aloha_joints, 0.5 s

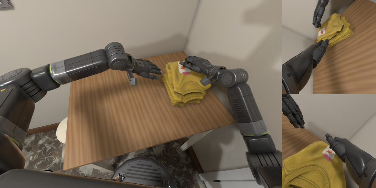R joints 30 30 -17 97 50 -52 -7, 586 -182 109, 34 29 -90, 81 40 43, 0, tips 64 96 80, 23 80 105, 4 84 111, -13 79 106, -32 68 91. L joints 71 36 -75 105 59 -61 8, 499 56 116, 14 9 -99, -55 84 0, 30, tips 55 -104 74, 27 -144 97, 5 -153 102, -18 -145 97, -40 -122 85. Torso joints 283. Base. Camera 90 8 583, 57 7 -82, 12 -99 -1
[1.238, 0.630, -1.305, 1.828, 1.021, -1.061, 0.148, 0.31, 0.055, -0.104, 0.074, 0.027, -0.144, 0.097, 0.005, -0.153, 0.102, -0.018, -0.145, 0.097, -0.040, -0.122, 0.085, 0.515, 0.515, -0.302, 1.698, 0.873, -0.900, -0.123, 0.00, 0.064, 0.096, 0.080, 0.023, 0.080, 0.105, 0.004, 0.084, 0.111, -0.013, 0.079, 0.106, -0.032, 0.068, 0.091, 0.283, 0.000, 0.000, 0.000]

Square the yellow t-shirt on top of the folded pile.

[1.238, 0.631, -1.304, 1.830, 1.021, -1.061, 0.149, 0.31, 0.056, -0.104, 0.074, 0.027, -0.144, 0.097, 0.005, -0.154, 0.102, -0.018, -0.145, 0.097, -0.040, -0.122, 0.085, 0.733, 0.417, -0.376, 1.392, 0.933, -0.932, -0.208, 0.00, 0.064, 0.096, 0.080, 0.023, 0.080, 0.105, 0.004, 0.084, 0.111, -0.013, 0.079, 0.106, -0.032, 0.068, 0.091, 0.283, 0.000, 0.000, 0.000]
